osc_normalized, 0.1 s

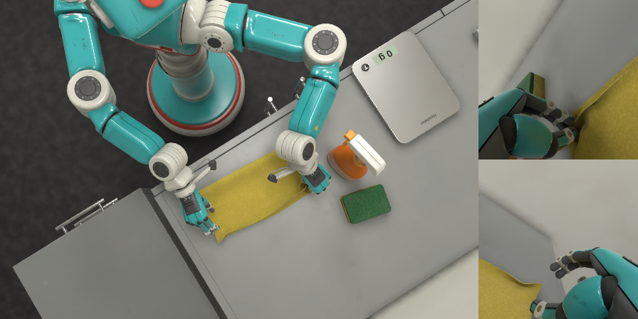R 450 227 62, 25 49 -84, 81 37 45, 32, tips 10 10 82, 16 52 82, 4 52 83, -7 27 43, -14 26 39. L 329 421 17, 2 3 -100, -56 -83 -4, 0, tips 10 -23 82, 16 -31 82, 5 -32 84, -6 -27 43, -14 -26 39. Camera 387 272 1008, -8 -2 -100, -22 97 0

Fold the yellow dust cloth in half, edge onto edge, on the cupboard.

[0.000, 0.000, 0.000, 0.000, 0.000, 0.000, 0.00, 0.000, 0.000, 0.000, 0.000, 0.000, 0.000, 0.000, 0.000, 0.000, 0.000, 0.000, 0.000, 0.000, 0.000, 0.000, 0.003, 0.009, 0.007, 0.000, 0.000, 0.000, 1.00, 0.000, -0.006, 0.002, 0.000, 0.000, 0.000, 0.000, 0.000, 0.000, 0.000, 0.000, 0.000, 0.000, 0.000, 0.000]
